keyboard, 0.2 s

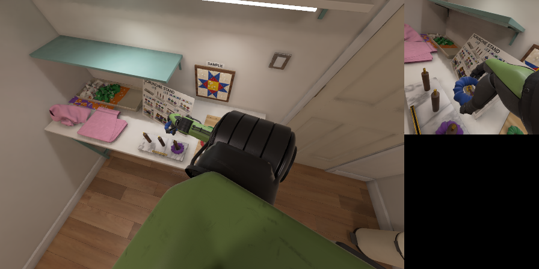R -184 682 448, -34 94 4, -30 -15 94, 80, tips 15 -1 125, 24 94 126, 6 95 125, -10 43 56. Base. Head -58 60. Camera 1640, 0 87 50, 100 0 0

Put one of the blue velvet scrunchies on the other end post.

> a43 r8 s1 k2 j1 x15
